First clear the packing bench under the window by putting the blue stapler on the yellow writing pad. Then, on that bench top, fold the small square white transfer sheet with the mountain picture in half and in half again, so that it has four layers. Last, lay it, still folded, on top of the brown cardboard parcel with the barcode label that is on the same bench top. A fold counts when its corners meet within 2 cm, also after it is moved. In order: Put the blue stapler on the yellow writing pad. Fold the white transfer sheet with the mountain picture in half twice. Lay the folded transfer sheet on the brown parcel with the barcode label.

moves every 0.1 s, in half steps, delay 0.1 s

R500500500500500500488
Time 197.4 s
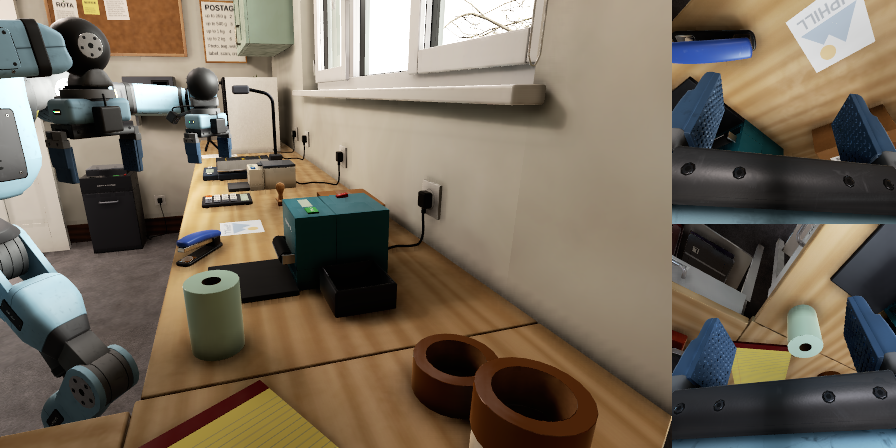C517 R409527406500600500548500588094e345491329 L418538511500600500548500588094e381504603

R499504514504508503500
R500512535510522510500
R500522557516538515500
R498528577521552520500
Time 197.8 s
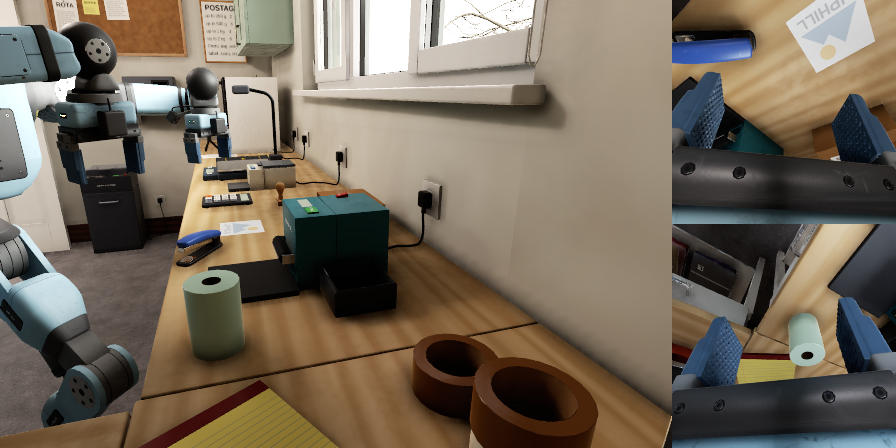C517 R409529413494600507561498579082e348495333 L418538511500600500547500588094e381504603

R498534587525558521500
R500538589527560521500
R500542591531560518500
R502548592532560514500
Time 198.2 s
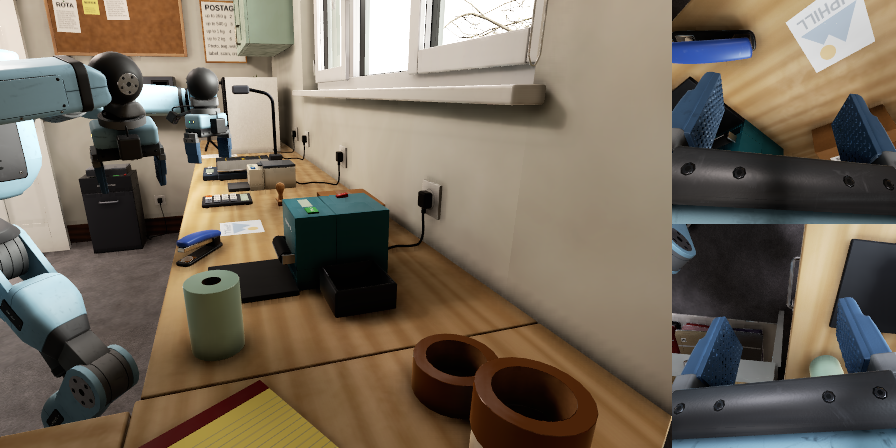C517 R409538433488594532590497543082e351507341 L418538511500600500547500588094e381503603

R504558592533560510500
R506566591533560506500
R507568587534558502500
R508566581533556500500
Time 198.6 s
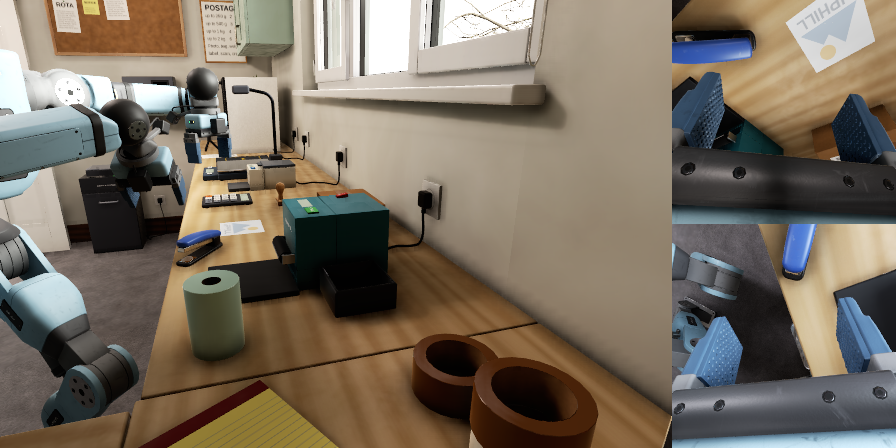C517 R410553455506581559600497493082e351523346 L418538511500600500547500588094e381504603

R506556568528546501500
R503544551522534500500
R503526531514522499500
R500510512
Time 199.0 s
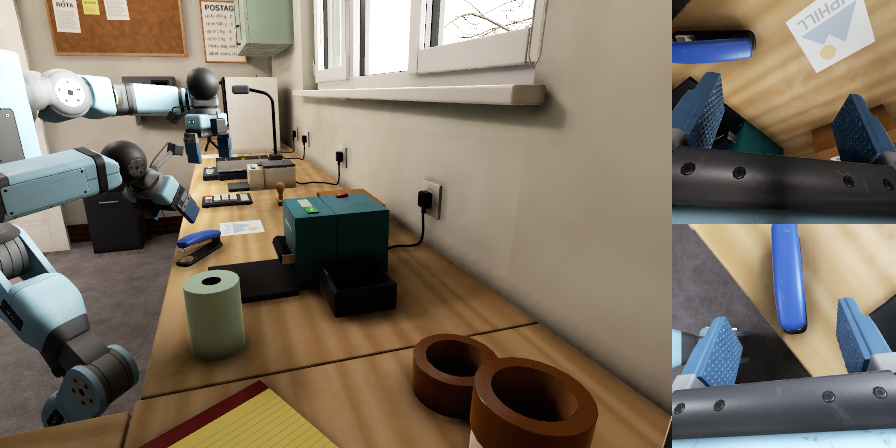C517 R411561464520572566596500471082e349534349 L418538511500600500547500588094e381504603

hold
hold
R502504500
R504516509
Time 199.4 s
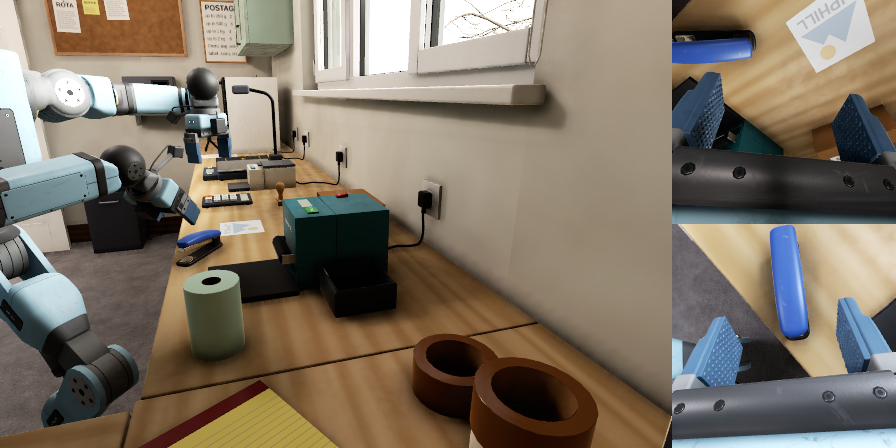C517 R412562465520572567596500471082e349534349 L418538511500600500547500588094e381504603

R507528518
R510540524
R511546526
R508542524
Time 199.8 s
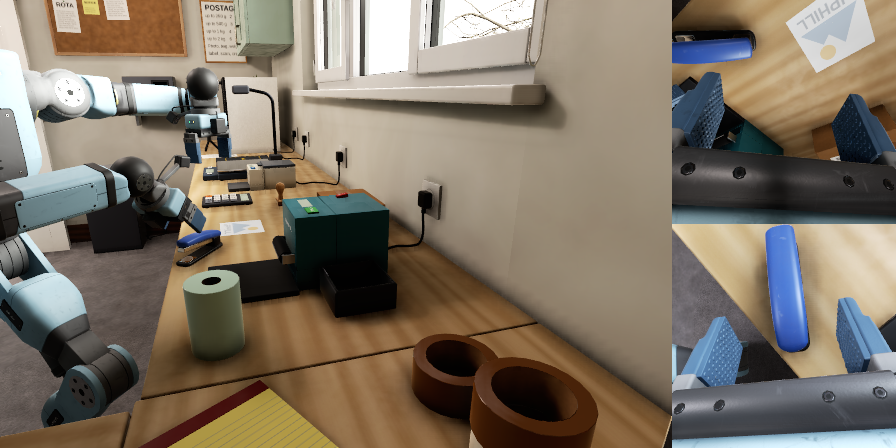C517 R413569469520572567596500471082e349538355 L418538511500600500547500588094e381504603

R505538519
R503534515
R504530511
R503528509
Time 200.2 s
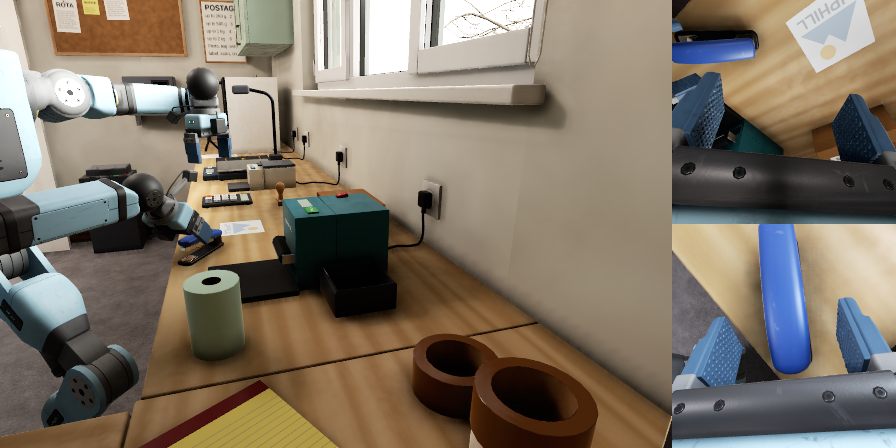C517 R414578473520572567596500471082e349542359 L418538511500600500547500588094e381503603

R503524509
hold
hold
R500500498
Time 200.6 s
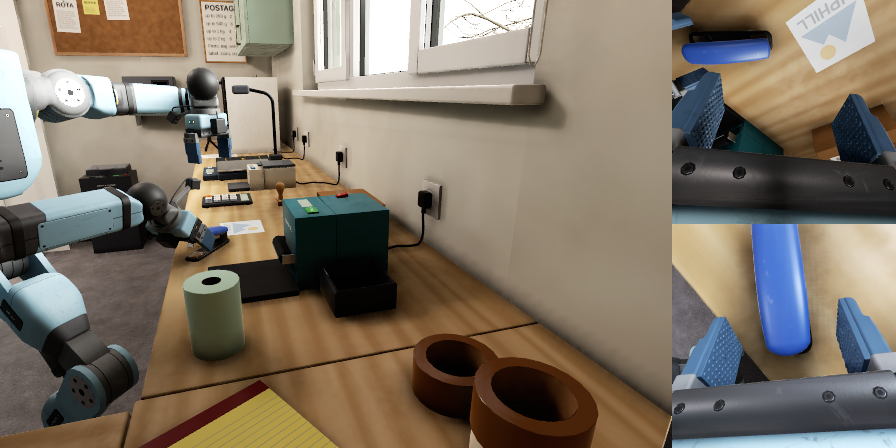C517 R415580474520572567596500471082e349543361 L418538511500600500547500588094e381504603

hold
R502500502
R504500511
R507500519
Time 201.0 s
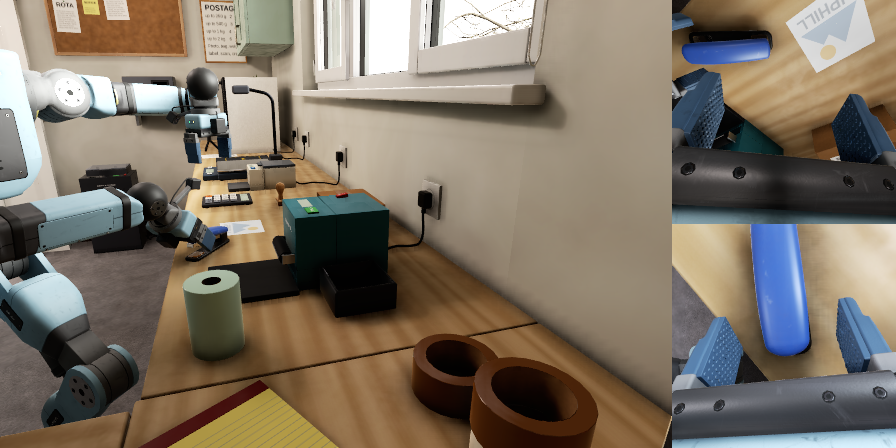C517 R415580475520572567596500471082e349543362 L418538511500600500547500588094e381504603

R508500524500502500500
R510498526
R508498524
R507498518
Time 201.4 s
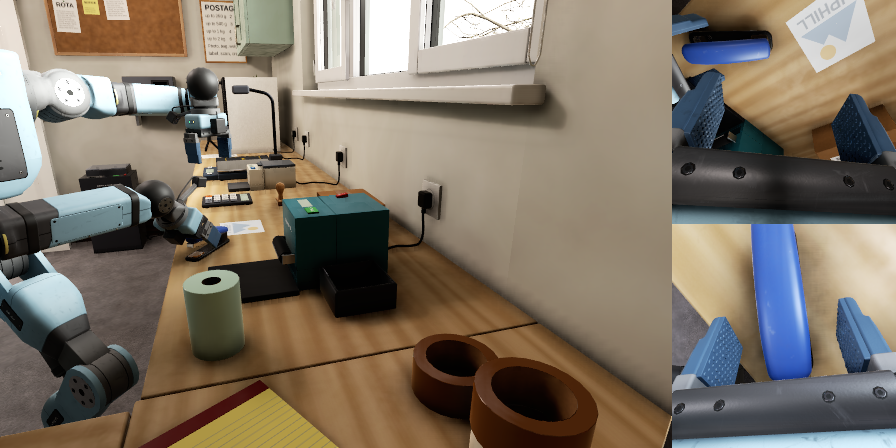C517 R417580480521572566595500470082e351543367 L418538511500600500547500588094e381504603

R504500509
R502500502
hold
hold
R500500500500500500460
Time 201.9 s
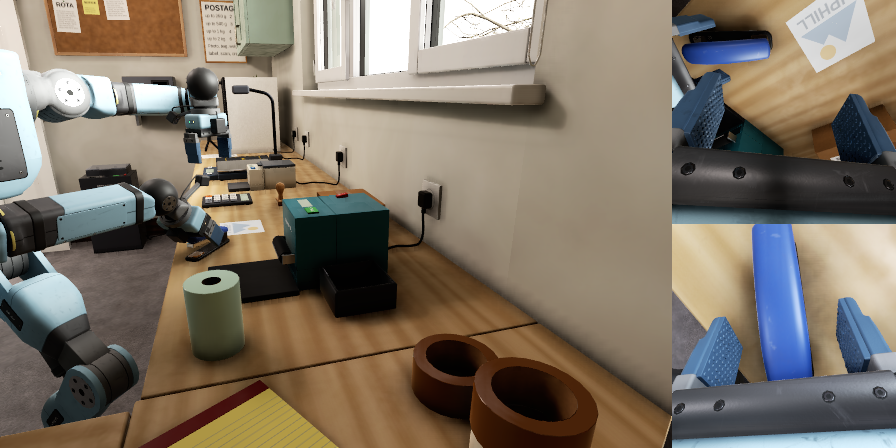C517 R418580481521572566595500470082e351543368 L418538511500600500547500588094e381503603

R500500500500500500460
R500500500500500500460
R500500500500500500460
R500500500500500500460
R500500500500500500464
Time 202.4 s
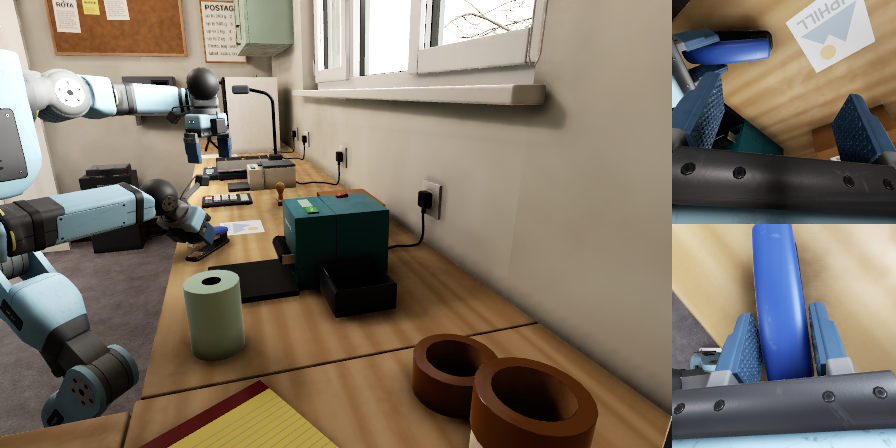C517 R418580481521572566595500470035e351543368 L418538511500600500547500588094e381504603

hold
R500500500
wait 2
R500480500
R501458496
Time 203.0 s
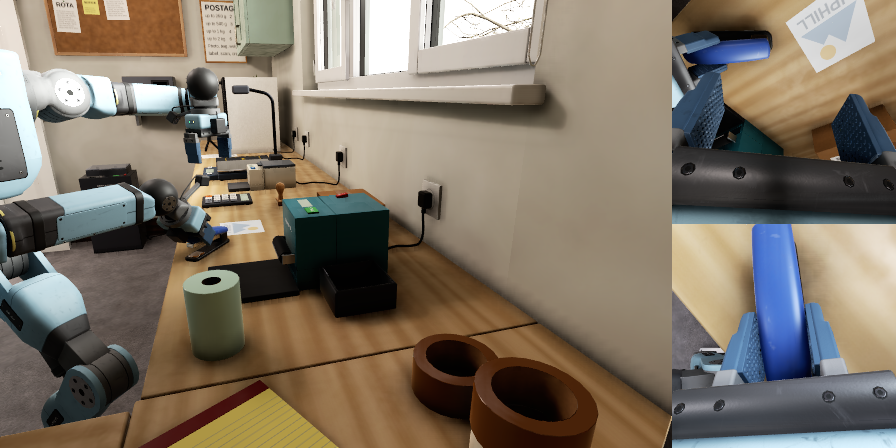C517 R418579481521572566595500470035e351542368 L418538511500600500547500588094e381504603

R504442489500502500500
R506434479500504500500
R513424460500508500500
R521418439500512500500
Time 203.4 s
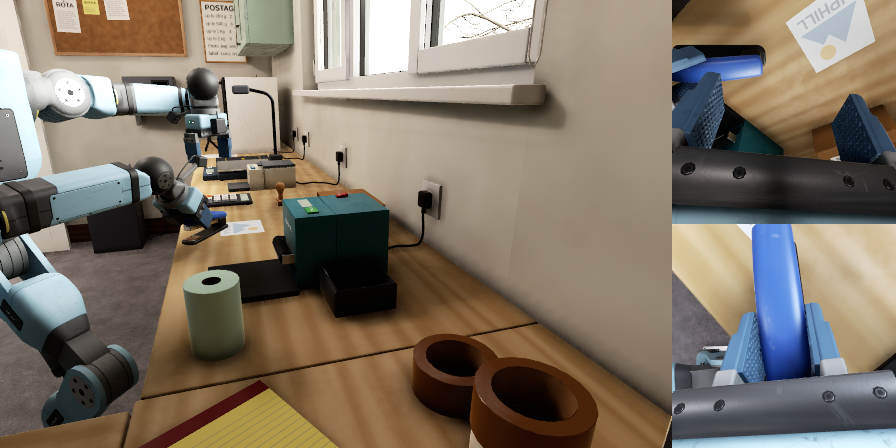C517 R419564476523572565594500467035e353534363 L418538511500600500547500588094e381504603

R526416421500516500500
R530418414502520498500
R534430401502524498500
R538446389500528500500
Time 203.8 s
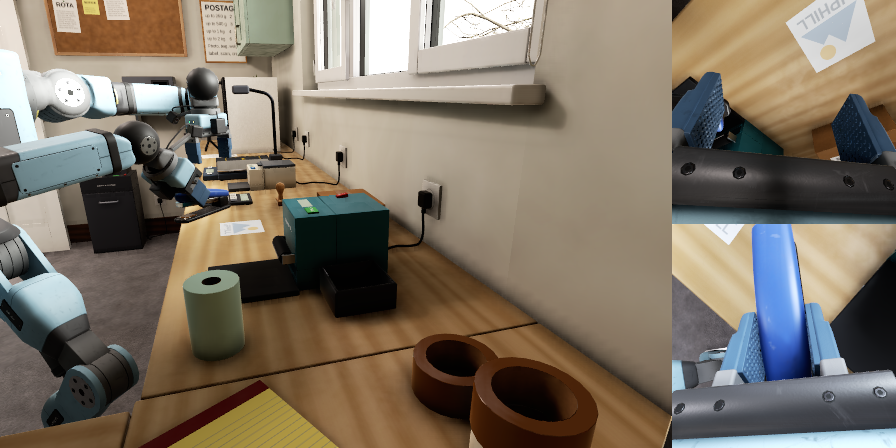C517 R426547457533572561588500453035e351525348 L418538511500600500547500588094e381504603

R542466378500534500500
R546482372500540500500
R546494368500542500500
R544498370500542500500
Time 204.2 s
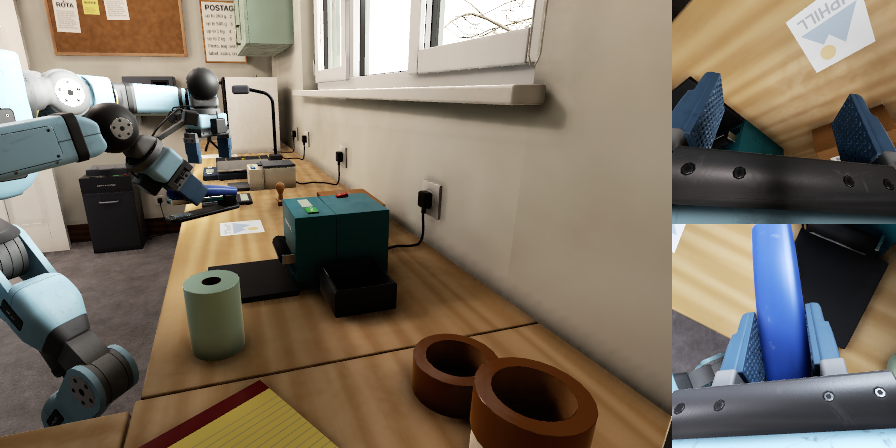C517 R436542425551572547568500427035e345521334 L418538511500600500547500588094e381504603

R544500368500542500500
R544498368500542498500
R544498368500542498500
R544498368500542500500
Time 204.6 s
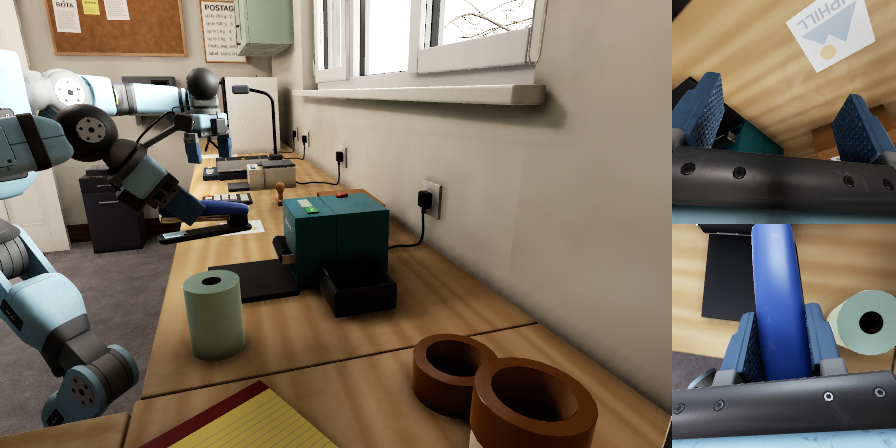C517 R446542396563572529541500409035e338520323 L418538511500600500547500588094e381504603

R542498367500542500500
R542500367500542500500
R542500367500542500500
R540500367500542498500
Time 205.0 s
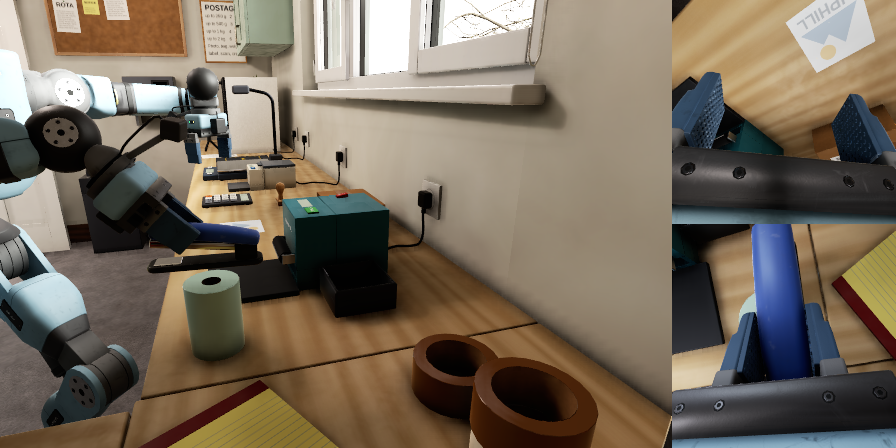C517 R454542370568572510514500401035e334518319 L418538511500600500547500588094e381504603

R540500367498542498500
R538506369498540500500
R532516382500534500500
R525528397500528500500
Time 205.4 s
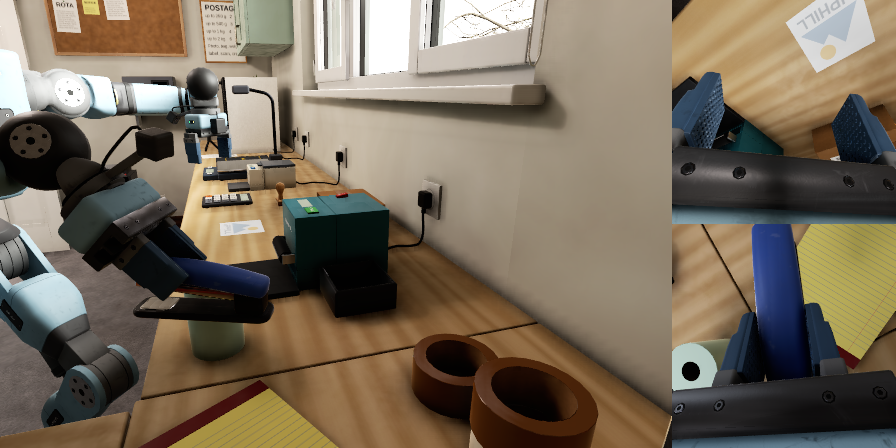C517 R461544341568572490485500401035e334517318 L418538511500600500548500588094e381504603

R518542410498524498500
R513554417498520498500
R511560427500516500500
R513562437500512500500
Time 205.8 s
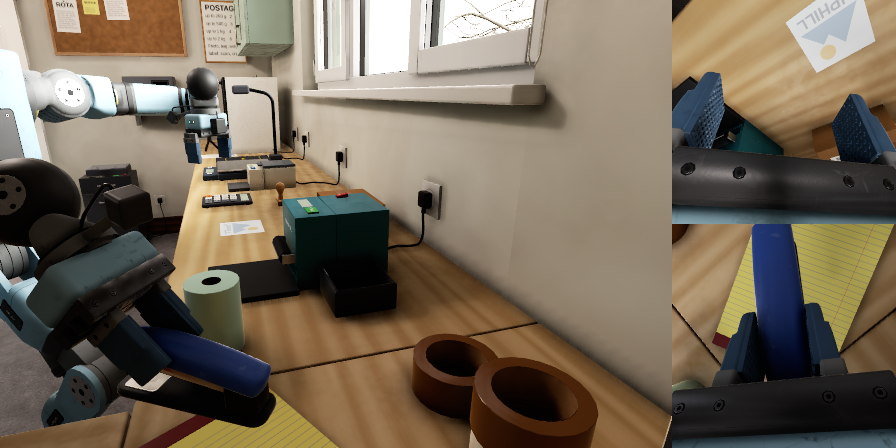C517 R465557320566572478468500405035e335521320 L418538511500600500547500588094e381504603

R514560456498508500500
R515558472498504500500
R519556487
R517554495
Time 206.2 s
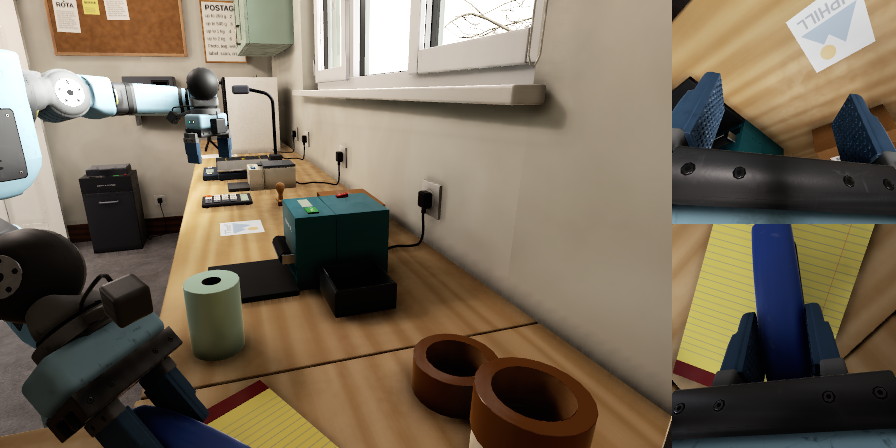C517 R468568314565572476465500406035e338525326 L418538511500600500547500588094e381504603

R512544500500500500500
R508532501
R504522501
R500518502
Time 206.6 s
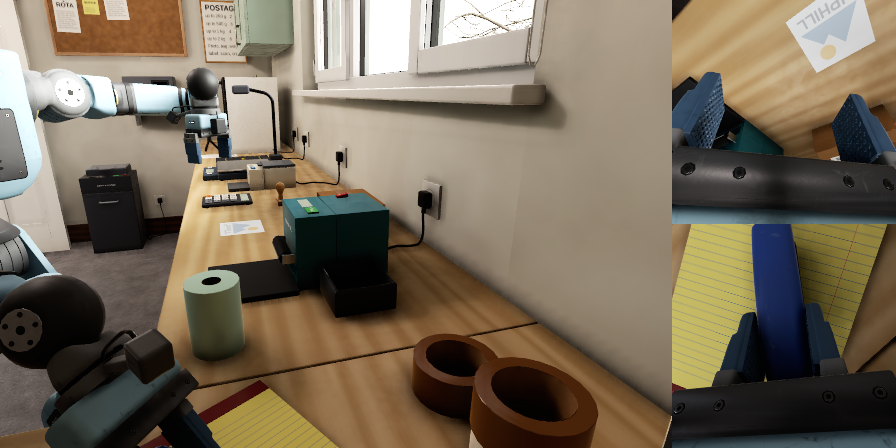C517 R470577314565572476465500406035e341528331 L418538511500600500547500588094e381503603

R500510502
R500504502
hold
hold
R500500500500500500540
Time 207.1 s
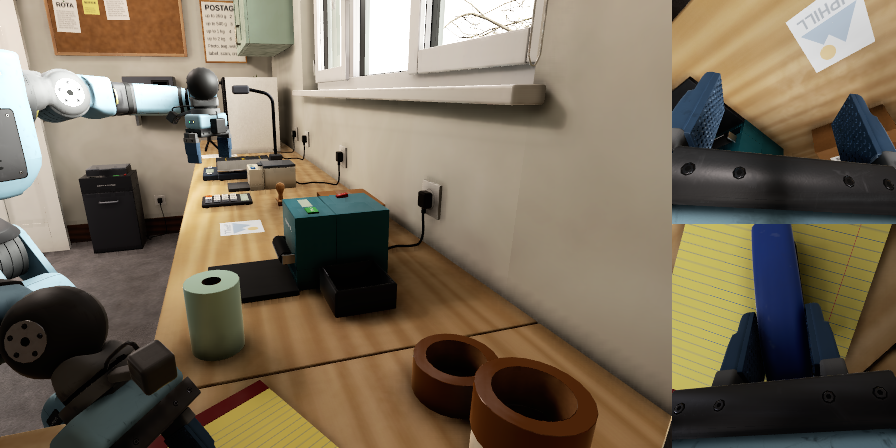C517 R470578314565572475465500406035e341529332 L418538511500600500547500588094e381503603

R500500500500500500540
R500500500500500500540
R500500500500500500528
hold
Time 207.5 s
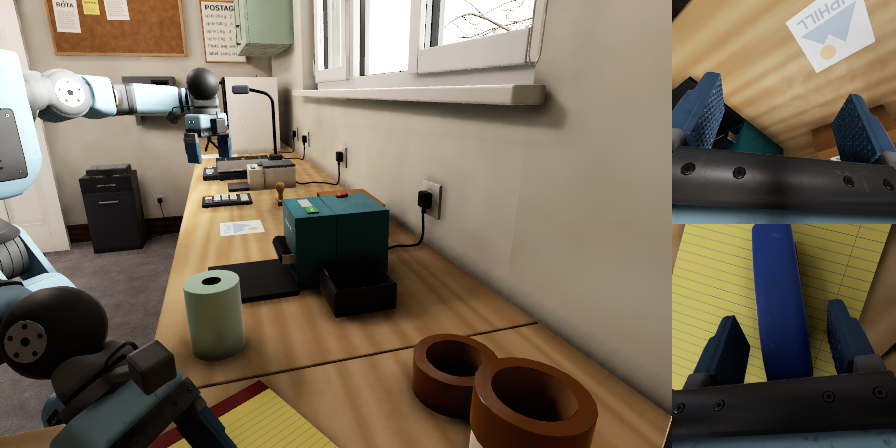C517 R470578314565572475465500406079e341529332 L418538511500600500547500588094e381504603

hold
R493492503 L500508502500496500500e497458508
R483476505 L499524508500484500500e484402511
R474458510 L497540518500472500500e479388506
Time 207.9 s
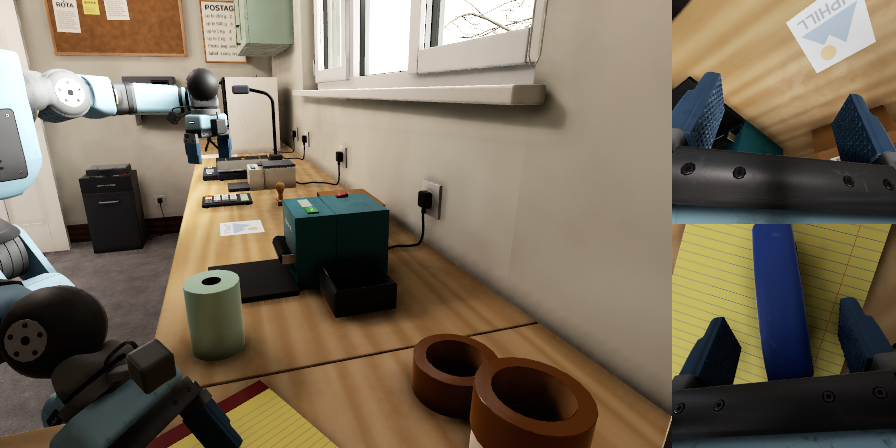C517 R469576314565572475465500406084e339528328 L418539511500600500545500589094e380494604

R469448513 L497554526500462500500
R471446525500496502500e471476456 L498570532500452500500
R477448538500492502500 L496582534500446500500
R488450557500488500500 L496582534500446500500
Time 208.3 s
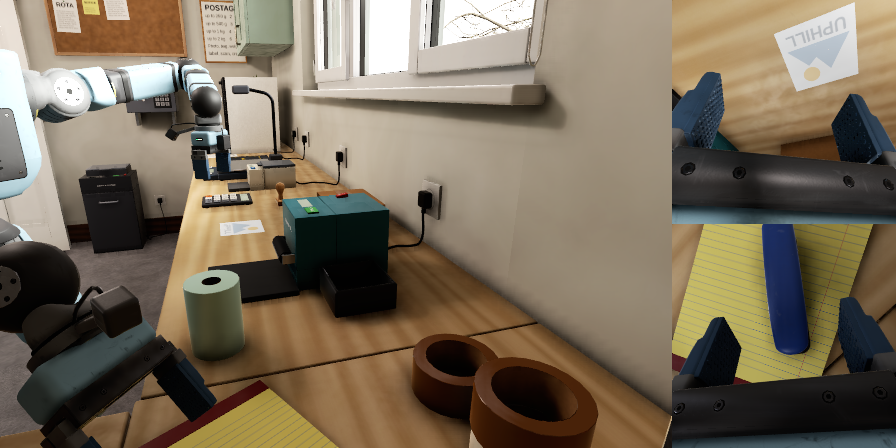C517 R462564320566572477467499406084e332524319 L417555518500600500509500600094e377479604

R498456577502484500500 L496574532500448498500
R504464580502484500500 L497562526500458498500
R506474568500486500500 L498548520500468500500
R504484543500490500500 L499528514500480500500
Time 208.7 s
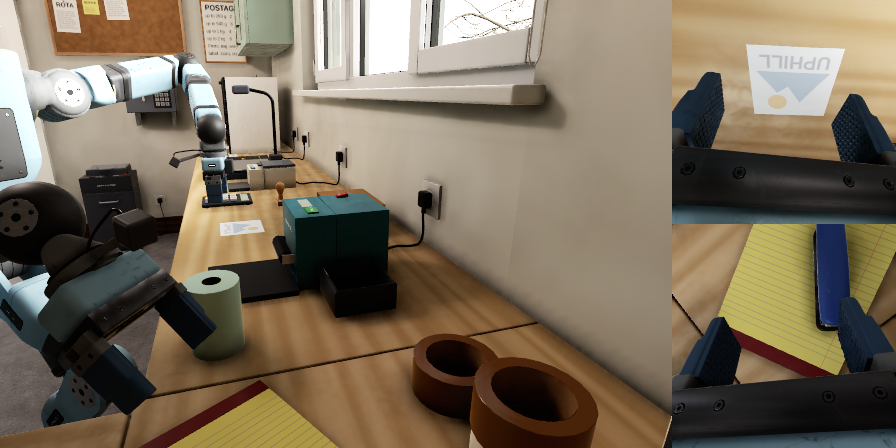C517 R462556336568572485478500402084e334522319 L417569524500600500476500597094e377478604

R502494521500494500500 L499512506500492500500
hold
R500500500
hold
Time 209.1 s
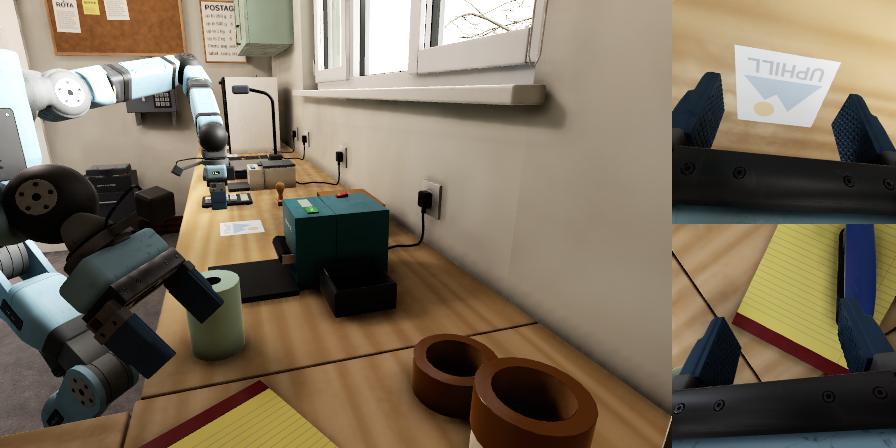C517 R463555338568572486481500402084e334521320 L417571524500600500473500596094e377478604

L508506503
L519518507
L530532514500498500500
L541544520
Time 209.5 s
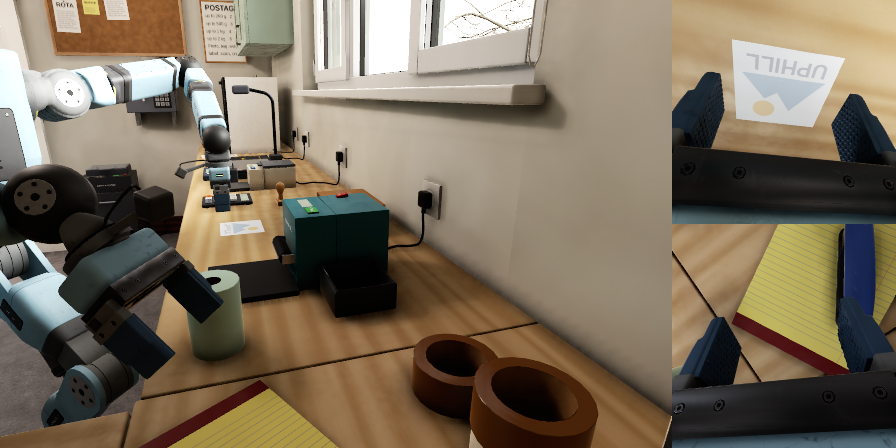C517 R463555338568572486480500402084e334521320 L420575526500600500472500596094e378482604

L543548520
L536550517
L526544511
L515534505
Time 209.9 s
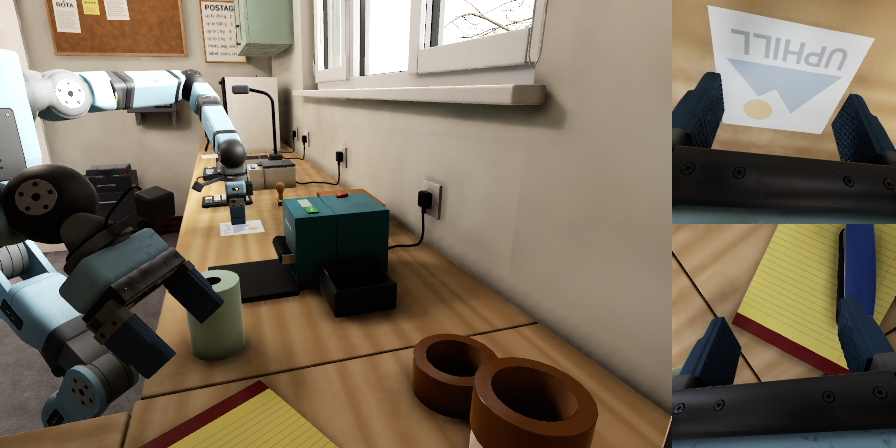C517 R463555338568572486481500402084e334521320 L428585530500600500472500596094e379493604

L508526501
L502520500
L500514500
hold
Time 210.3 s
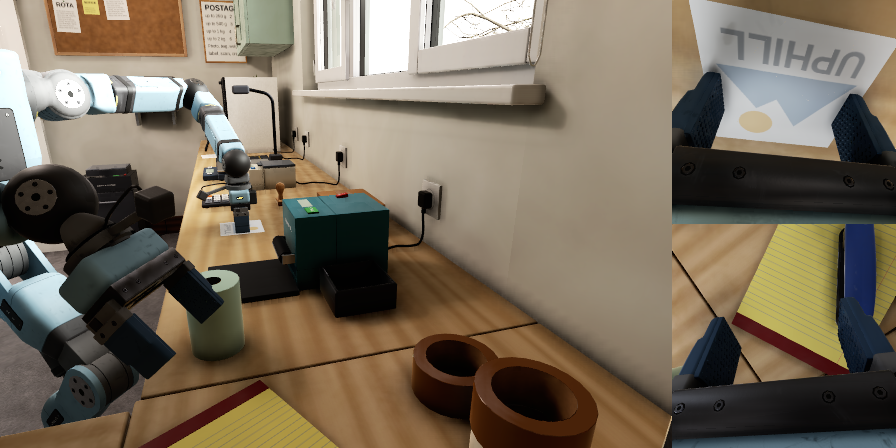C517 R463555338568572486481500402084e334521320 L429589530500600500472500596094e380498604

hold
hold
L500504502500498500490
L500504502500498500490
L498504500500500500490
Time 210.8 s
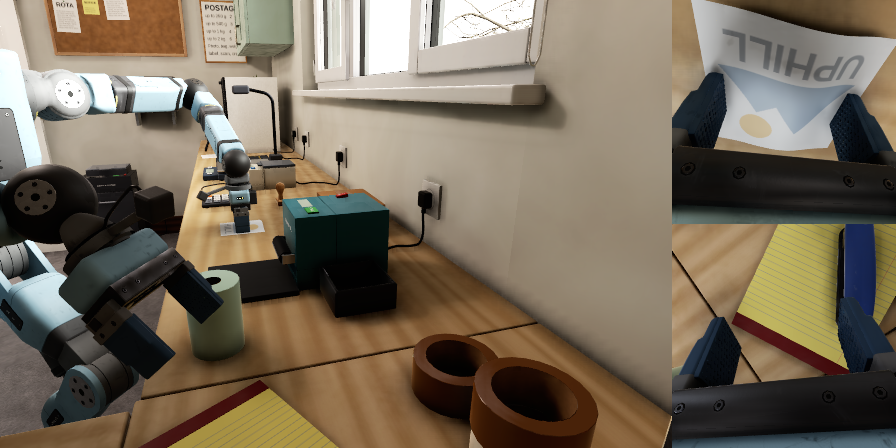C517 R463555338568572486481500402084e334521320 L429589530500600500471500596084e380498604

L498504500500500500490
L500504500500500500490
L500504500500500500490
L500504502500500500490
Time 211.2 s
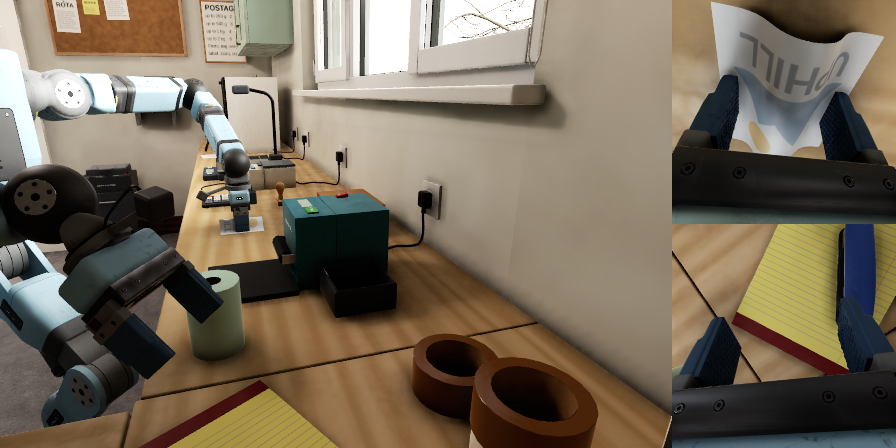C517 R463555338568572486481500402084e334521320 L429589530500600500471500596065e380498604

L500504502500500500490
L500504500500500500490
hold
hold
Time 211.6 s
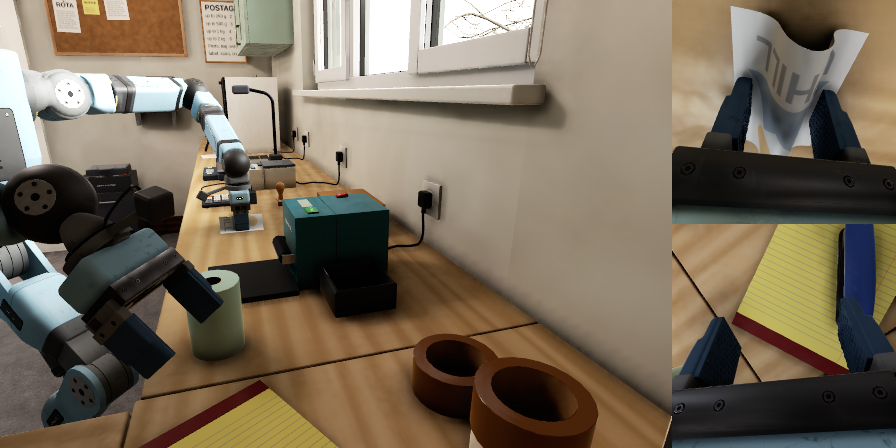C517 R463555338568572486481500402084e334521320 L429589530500600500471500596051e380498604

hold
L500498500
L500484500
L500478500500500500503
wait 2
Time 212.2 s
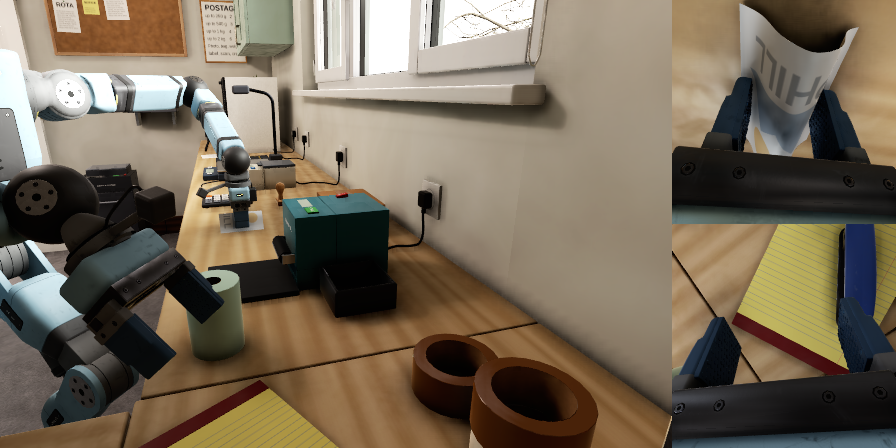C517 R463555338568572486481500402084e334521320 L429586530500600500471500596054e380495604

L500500500500500500497
hold
hold
hold
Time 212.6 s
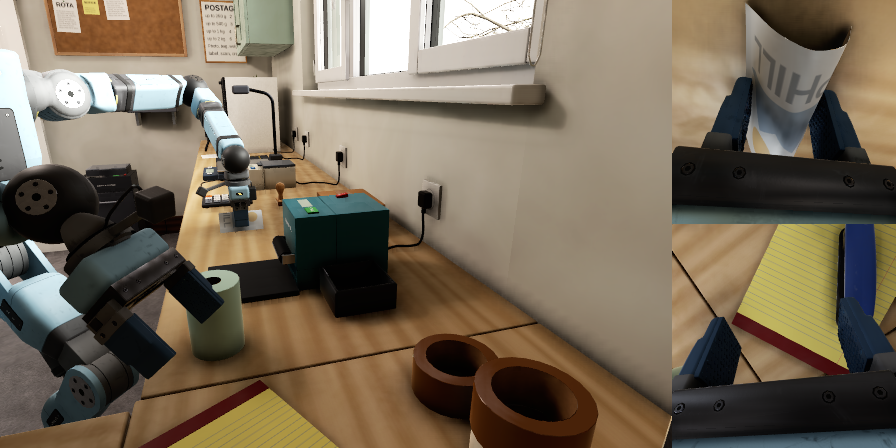C517 R463555338568572486481500402084e334521320 L429586530500600500471500596051e380495604

hold
L500500498484500497490
L501498494469500492490
L501494492454500486490
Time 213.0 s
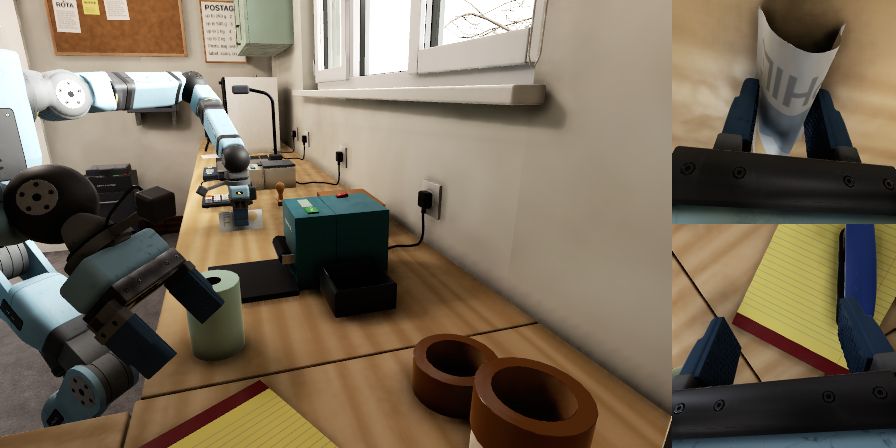C517 R463555338568572486481500402084e334521320 L429586529503599489472511595041e379488604

L500492490442500483490
L503494492446500484490
L505496495456500484490
L503498496460500487490
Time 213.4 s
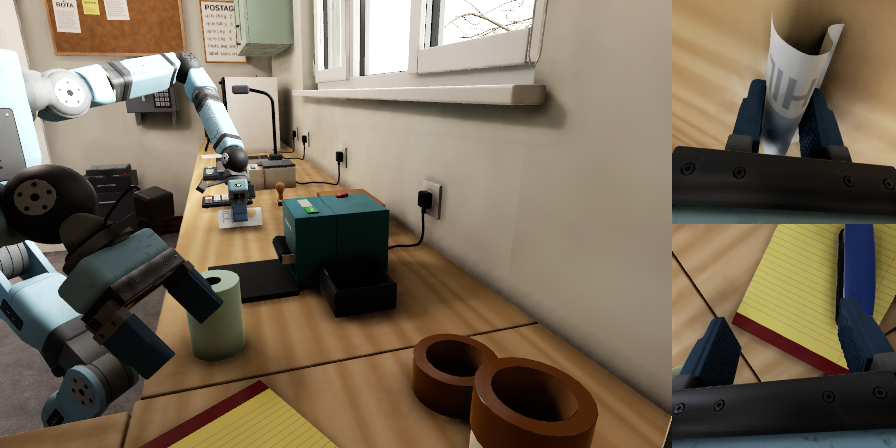C517 R463555338568572486481500402084e334521320 L430585527514587452476549583021e375477604

L503498496463500489490
R500500500 L503500494469500490490
L501500494475500491495
L501500496487500496495
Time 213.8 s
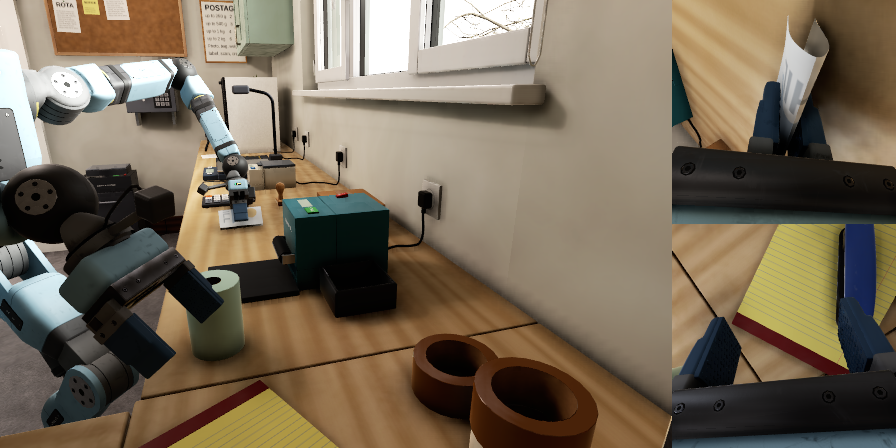C517 R463555338568572486481500402084e334521320 L430585527520572433480569569011e369483609

L500500498496500499495
L498500500500500500495
hold
L500500500
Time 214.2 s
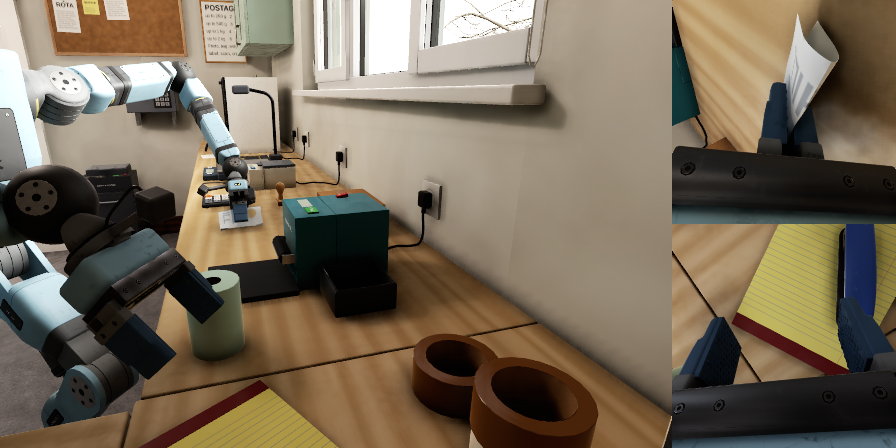C517 R463555338568572486481500402084e334522320 L430585526520571432480571568002e368484609

hold
hold
L500496500500500500540
L500490500500500500540
L500488500500500500540
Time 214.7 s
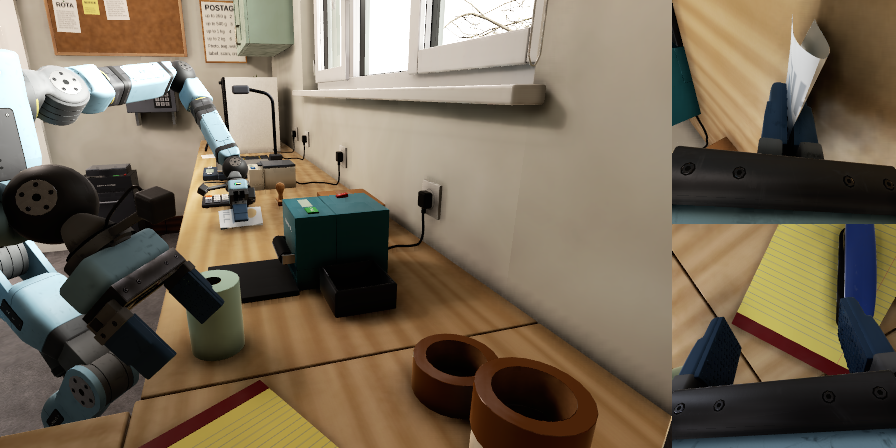C517 R463555338568572486481500402084e334522320 L430583526520571432480571568014e368483609

L500488500500500500540e489500504
L500490502500500500540
L499492506500500500524
L496494511
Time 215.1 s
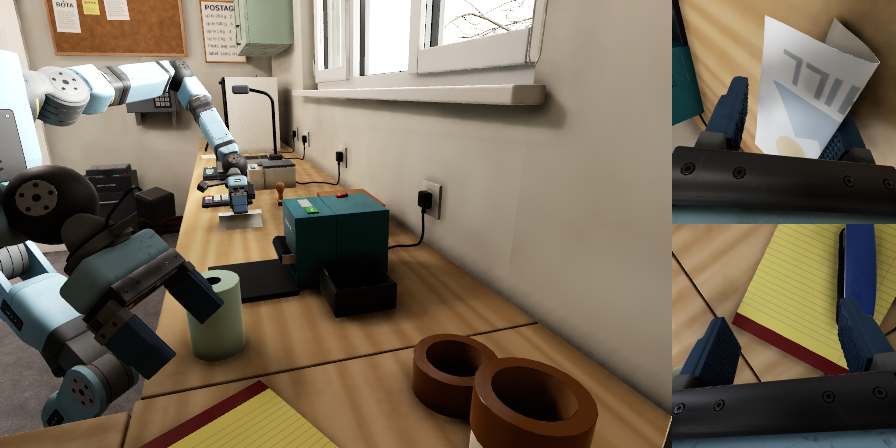C517 R463555338568572486481500402084e334522320 L430582527520571432480571568066e366482610

L493494519
L490490531e470492511
L489486539502504498500e461494513
L488486534511522494500e470492509
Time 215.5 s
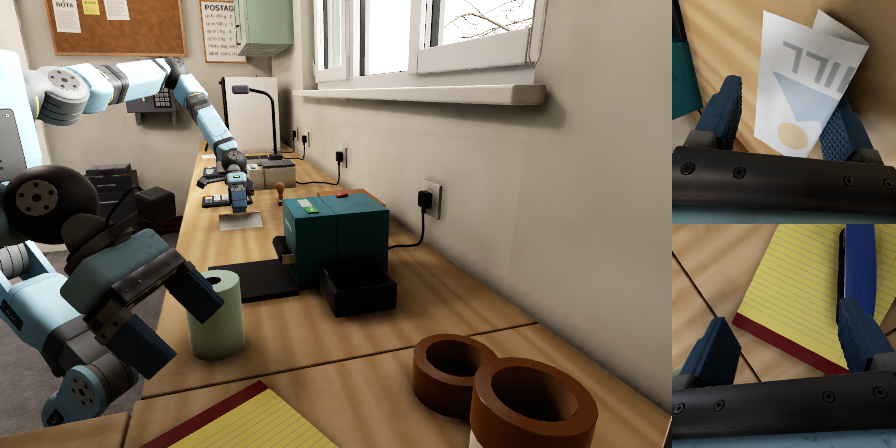C517 R463555338568572486481500402084e334522320 L428579533520571432481570568066e360481612

L489488528522542490500
L493492519529554487500
L494492513531558483500
L494492511531560483500
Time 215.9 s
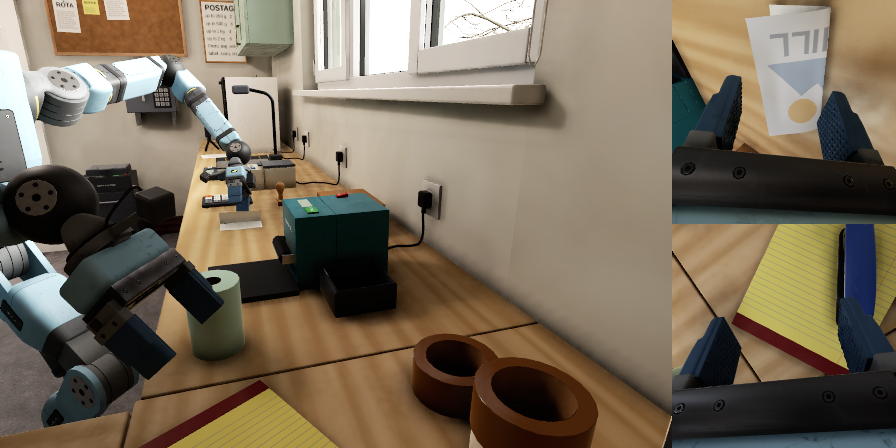C517 R463555338568572486481500402084e334522320 L426577538504582443517555582066e360478611

L494492511531562483500
L494492511531560483500
L496492511531560485500
L498492512531560485500
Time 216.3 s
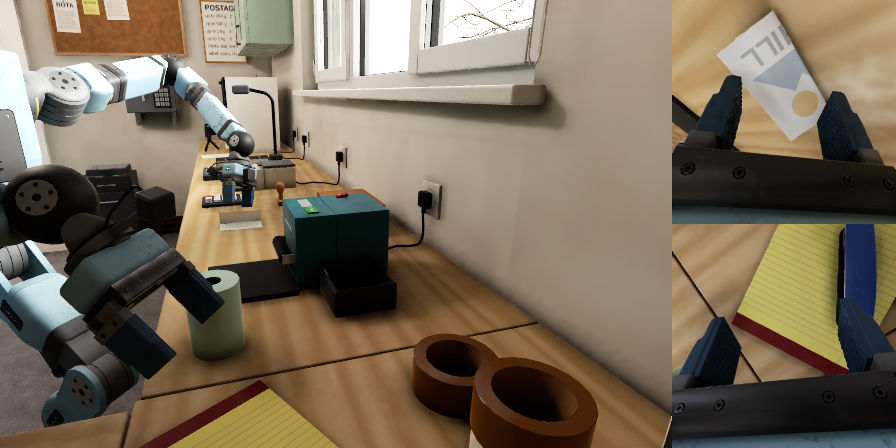C517 R463555338568572486480500402084e334522320 L425575541494594465559531574066e363478610

L498492512531560483500
L498490512531558483500
L500490512529556485500
L500492510525548486500
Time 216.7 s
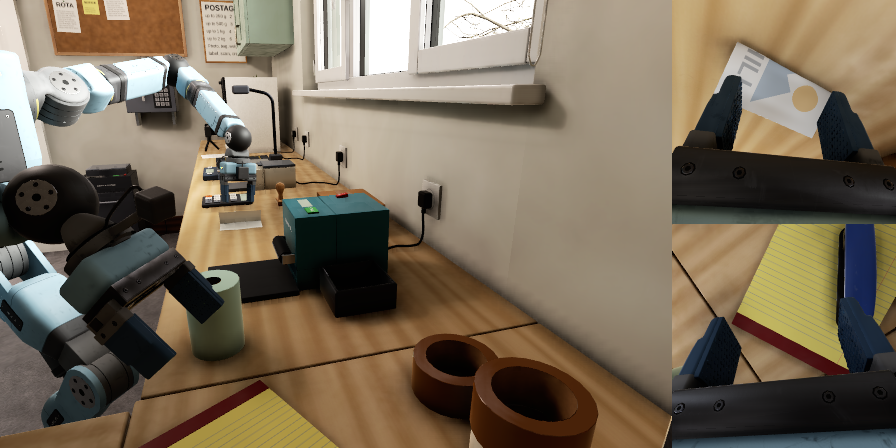C517 R463555338568572486480500402084e334522320 L425573544497600493591506540066e365479610

L501494508518536489500
L501496504511520496500
hold
L500500498500500500500
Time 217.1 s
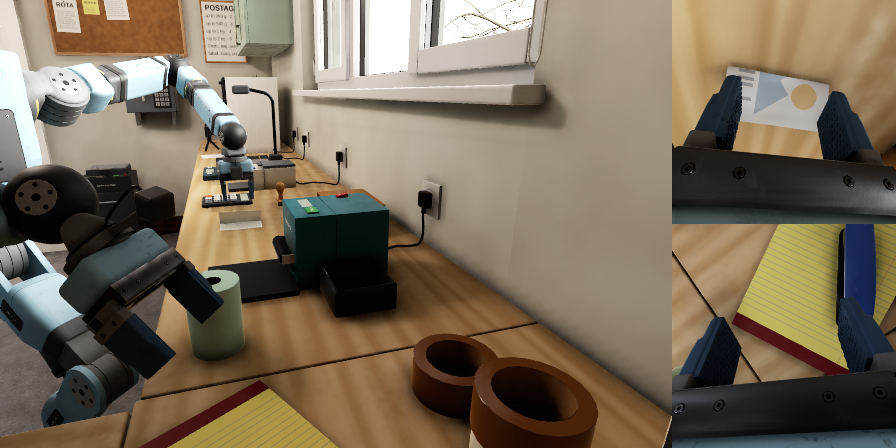C517 R463555338568572486481500402084e334522320 L425572544500600500596500528066e365479609

hold
L500500500
hold
L503508494
L511518484500502500500
